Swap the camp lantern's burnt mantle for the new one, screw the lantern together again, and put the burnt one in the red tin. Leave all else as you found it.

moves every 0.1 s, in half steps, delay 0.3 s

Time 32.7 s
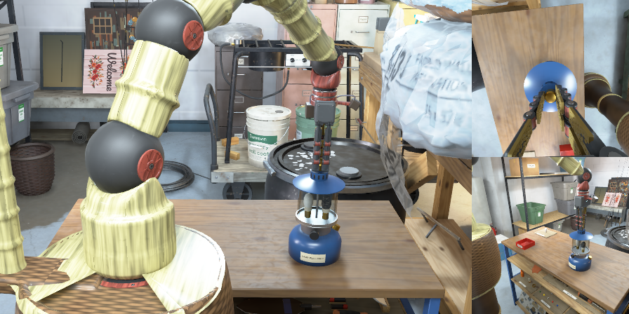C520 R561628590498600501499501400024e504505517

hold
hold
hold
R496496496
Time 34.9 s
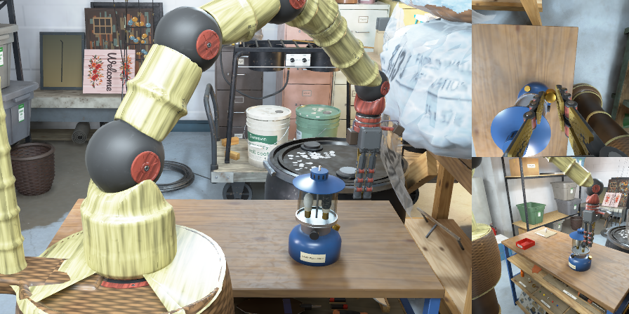C520 R588643572497600500507501400024e520514512

R532600476
R530598476
R526598478
R525592480
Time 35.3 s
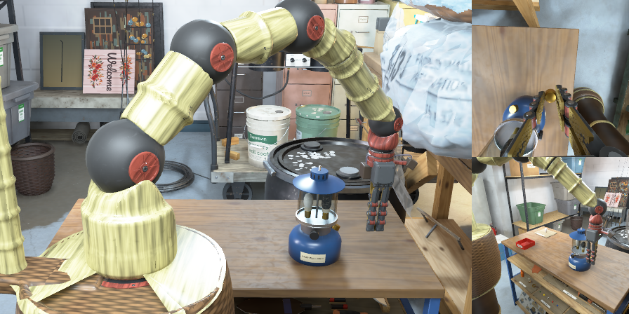C520 R595662568497600500506500400024e529528514

R517572487
R508546493
R502518498
R496504498
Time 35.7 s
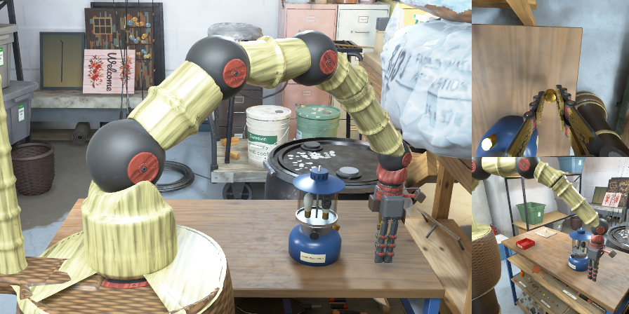C520 R603685563497600500507500400024e537544514

hold
hold
R500506498
R500514500
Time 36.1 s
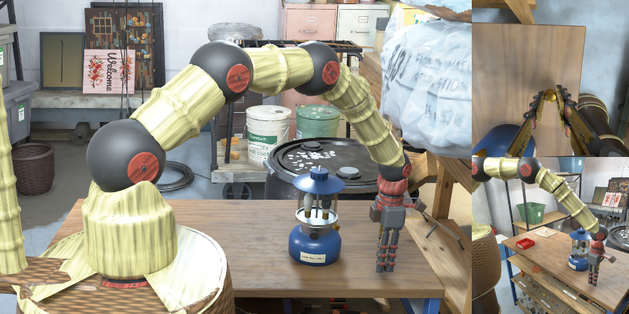C520 R603689563498600501507501400024e539550515

R500518498
R498514500
R498506498
R498500498500500498517
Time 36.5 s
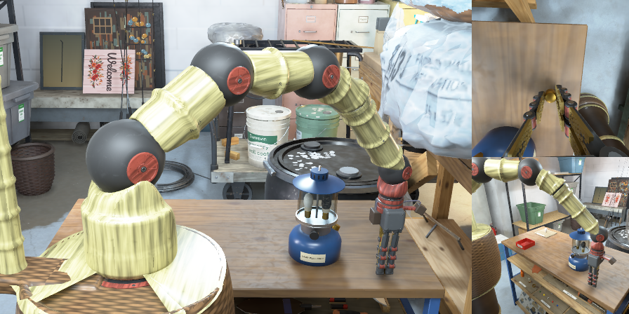C520 R604692563498600500507501400024e539551515

R498498496
hold
hold
hold
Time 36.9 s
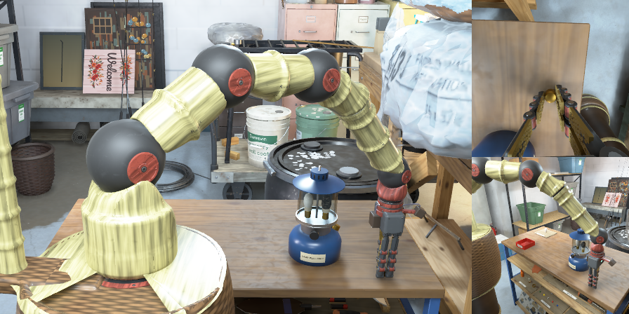C520 R604694563499600500507501400024e539553515

hold
hold
hold
R498492498
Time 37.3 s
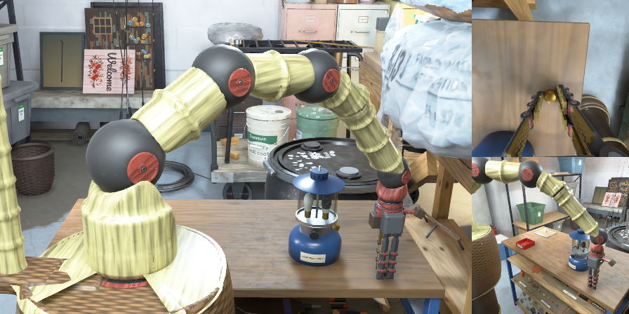C520 R604694563499600500507500400035e539554515

R498476498
R498452498500500500529
R496422500
R490402503
